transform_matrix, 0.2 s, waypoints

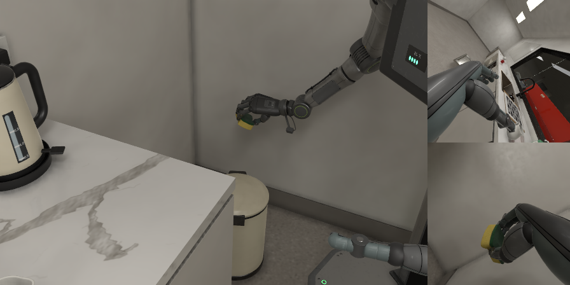R 230 -790 542, 34 -60 -72, 82 -19 54, 41, tips 18 22 148, 25 81 150, 5 82 150, -15 75 145, -33 76 130. L 609 442 1125, 93 -36 0, -36 -93 6, 114, tips 18 13 147, 25 -124 148, 5 -124 149, -15 -125 145, -33 -123 122. Camera 847 701 1539, -25 -78 -57, -95 31 0
right matrix: 0.466 0.816 0.341 0.230 0.776 -0.192 -0.600 -0.790 -0.424 0.545 -0.723 0.542; gripper: 0.041; thumb: 0.018 0.022 0.148; index: 0.025 0.081 0.150; middle: 0.005 0.082 0.150; ring: -0.015 0.075 0.145; little: -0.033 0.076 0.130
left matrix: 0.024 -0.363 0.931 0.609 0.052 -0.930 -0.364 0.442 0.998 0.057 -0.003 1.125; gripper: 0.114; thumb: 0.018 0.013 0.147; index: 0.025 -0.124 0.148; middle: 0.005 -0.124 0.149; ring: -0.015 -0.125 0.145; little: -0.033 -0.123 0.122

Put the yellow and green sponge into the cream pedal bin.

right matrix: 0.489 0.815 0.310 0.226 0.748 -0.210 -0.629 -0.795 -0.448 0.539 -0.713 0.540; gripper: 0.026; thumb: 0.018 0.030 0.148; index: 0.025 0.077 0.149; middle: 0.005 0.079 0.149; ring: -0.015 0.074 0.145; little: -0.033 0.077 0.130
left matrix: 0.022 -0.363 0.931 0.609 0.053 -0.930 -0.364 0.442 0.998 0.057 -0.001 1.125
